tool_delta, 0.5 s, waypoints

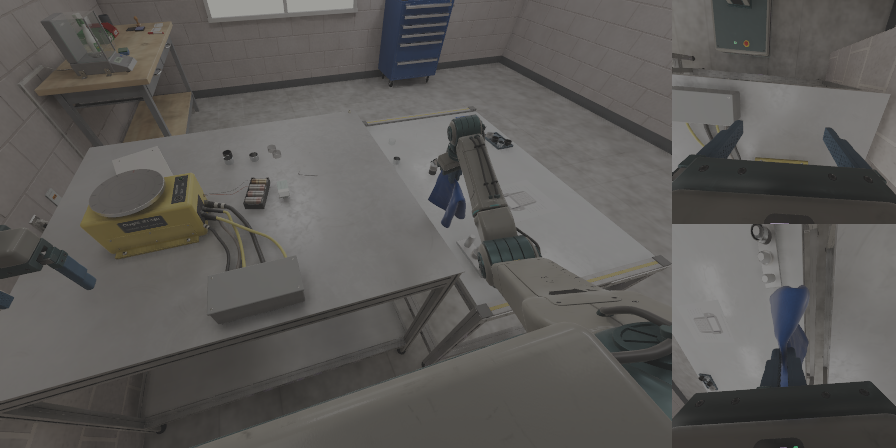R 391 573 687, 24 95 20, -93 29 -23, 8. L -473 399 197, 0 100 0, -96 0 -28, 110. Camera 1621, 0 76 65, 100 0 0

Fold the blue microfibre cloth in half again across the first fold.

R508517550510500500496 L499501501
